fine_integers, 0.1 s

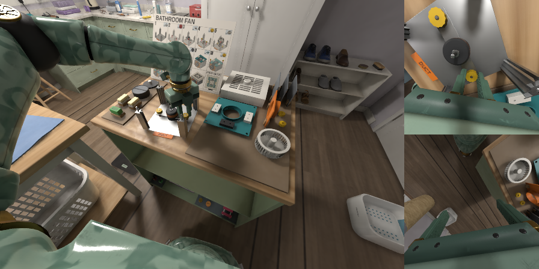R 418 -359 1114, 0 0 -100, 50 87 0, 110. L 559 184 895, 0 0 -100, 76 -65 0, 25. Base. Head 14 51. Camera 185 19 1265, 61 16 -78, 25 -97 0
41842,-35899,111361,8108,30340,-30,11000,55937,18415,89492,28527,13140,-62,2476,0,0,0,2490,8872

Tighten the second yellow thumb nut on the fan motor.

41831,-35919,111356,8108,30339,-30,11000,55975,18454,89536,30619,6978,12,2206,-17,1,-2,2489,8872
